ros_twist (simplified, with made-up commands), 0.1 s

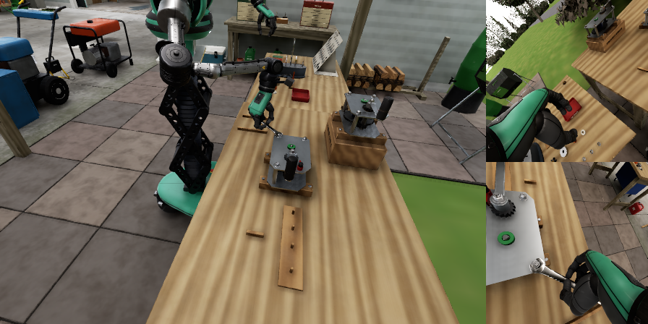R 344 -407 968, 37 13 -92, -76 -52 -38, 0, tips 18 39 104, 18 57 108, 6 45 63, -10 43 56, -22 42 51. L 380 251 1173, 0 0 -100, -91 42 -1, 36, tips 15 -22 124, 24 -72 125, 7 -73 125, -10 -40 66, -21 -39 60. Base. Camera 207 -1237 1447, 5 78 -62, 100 -2 5

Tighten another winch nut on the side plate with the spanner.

right_twist: {linear: {x: 0.013, y: 0.007, z: 0.003}, angular: {x: 0.01, y: 0.00, z: -0.26}}
right_gripper: {position: 0.000}
right_thumb: {thumb_x: 0.000, thumb_y: 0.000, thumb_z: 0.000}
right_index: {index_x: 0.000, index_y: 0.000, index_z: 0.000}
right_middle: {middle_x: 0.000, middle_y: 0.000, middle_z: 0.000}
right_ring: {ring_x: 0.000, ring_y: 0.000, ring_z: 0.000}
right_little: {little_x: 0.000, little_y: 0.000, little_z: 0.000}
left_twist: {linear: {x: 0.000, y: 0.000, z: 0.000}, angular: {x: 0.00, y: 0.00, z: 0.00}}
left_gripper: {position: 0.035}
left_thumb: {thumb_x: 0.000, thumb_y: 0.000, thumb_z: 0.000}
left_index: {index_x: 0.000, index_y: 0.000, index_z: 0.000}
left_middle: {middle_x: 0.000, middle_y: 0.000, middle_z: 0.000}
left_ring: {ring_x: 0.000, ring_y: 0.000, ring_z: 0.000}
left_little: {little_x: 0.000, little_y: 0.000, little_z: 0.000}
cmd_vel: {linear: {x: 0.000, y: 0.000}, angular: {z: 0.00}}
